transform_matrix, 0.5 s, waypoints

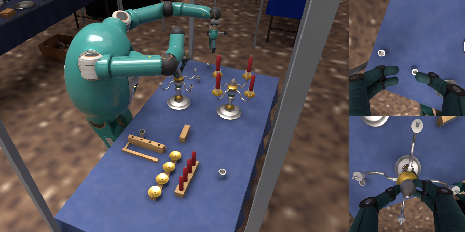R 362 100 975, 1 1 -100, -60 -80 -2, 21, tips 0 -19 144, 12 20 146, -12 17 146. L 545 389 966, 0 0 -100, 12 -99 0, 30, tips 0 24 129, 12 -23 130, -12 -23 130. Base. Camera 516 -1295 1883, -10 75 -66, 99 12 -2
right matrix: 0.801 -0.598 0.015 0.362 -0.598 -0.801 0.010 0.100 0.006 -0.017 -1.000 0.975; gripper: 0.021; thumb: 0.000 -0.019 0.144; index: 0.012 0.020 0.146; middle: -0.012 0.017 0.146
left matrix: 0.992 0.125 0.003 0.545 0.125 -0.992 -0.004 0.389 0.003 0.005 -1.000 0.966; gripper: 0.030; thumb: 0.000 0.024 0.129; index: 0.012 -0.023 0.130; middle: -0.012 -0.023 0.130
base: 0.000 0.000 0.000

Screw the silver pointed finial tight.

right matrix: -0.158 -0.987 0.016 0.366 -0.987 0.158 0.011 0.098 -0.013 -0.014 -1.000 0.975; gripper: 0.006; thumb: 0.000 0.010 0.130; index: 0.012 -0.005 0.136; middle: -0.012 -0.004 0.137
left matrix: 0.992 0.125 0.003 0.545 0.125 -0.992 -0.005 0.389 0.003 0.005 -1.000 0.966
